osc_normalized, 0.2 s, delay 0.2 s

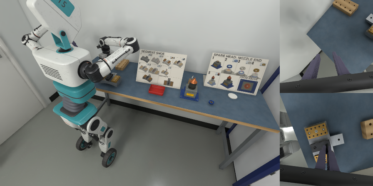R 387 -42 127, 0 0 -100, 97 -24 0, 6. L 384 330 285, 42 0 -91, -45 -87 -21, 44. Base. Camera -410 -799 779, 65 36 -67, 48 -88 0

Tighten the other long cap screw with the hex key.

[-0.015, -0.005, 0.085, 0.000, 0.000, 0.045, 1.00, 0.000, 0.000, 0.000, 0.000, 0.000, 0.000, 0.32, 0.000, 0.000, 0.000]
